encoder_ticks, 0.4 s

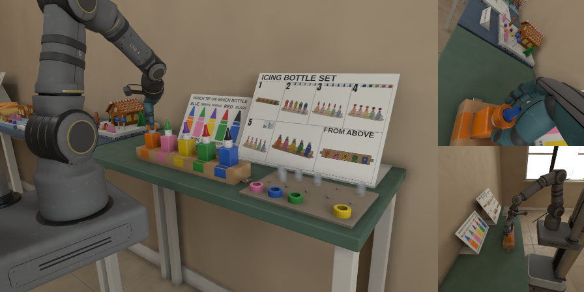R joints -23 7 6 116 40 33 -66, 394 267 116, 0 -1 -100, 41 91 -1, 42, tips 13 12 104, 20 66 105, 5 66 105. Torso joints 508. Base. Camera -97 -661 329, 62 74 -28, 76 -65 -4
1786,2129,2116,3366,2498,2422,1295,42,13,12,104,20,66,105,5,66,105,508,0,0,2048

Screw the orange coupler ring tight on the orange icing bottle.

1837,2346,2136,3072,2453,2860,806,38,13,16,104,20,63,105,5,64,105,509,0,0,2048
